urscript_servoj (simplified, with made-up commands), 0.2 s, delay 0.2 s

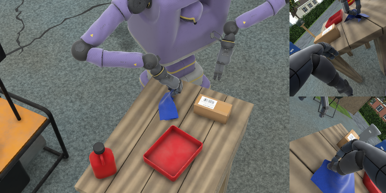R joints 18 72 -39 135 46 -49 21, 362 -254 854, 1 0 -100, 78 63 0, 0, tips 28 29 107, 26 45 104, 7 45 104. L joints 84 28 -114 125 22 -53 79, 359 7 837, -2 -10 -100, -70 71 -5, 83, tips 17 11 104, 26 -92 107, 7 -92 107. Torso joints 329. Camera 1289 -881 2112, -58 30 -75, 52 85 -6
right: servoj([0.3074, 1.2544, -0.6785, 2.3593, 0.7951, -0.8638, 0.3597])
right: rq_move(254)
right: set_thumb([0.028, 0.029, 0.107])
right: set_index([0.026, 0.045, 0.104])
right: set_middle([0.007, 0.045, 0.104])
left: servoj([1.4621, 0.4807, -1.9970, 2.1747, 0.3868, -0.9266, 1.3862])
left: rq_move(0)
left: set_thumb([0.017, 0.011, 0.104])
left: set_index([0.026, -0.092, 0.107])
left: set_middle([0.007, -0.092, 0.107])
set_torso([0.329])

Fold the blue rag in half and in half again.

right: servoj([0.3384, 1.4111, -0.6115, 2.4291, 0.9512, -0.8293, 0.3654])
right: rq_move(255)
right: set_thumb([0.027, 0.033, 0.106])
right: set_index([0.026, 0.042, 0.102])
right: set_middle([0.007, 0.042, 0.102])
left: servoj([1.4237, 0.6019, -2.0035, 2.1251, 0.2942, -0.5587, 1.2914])
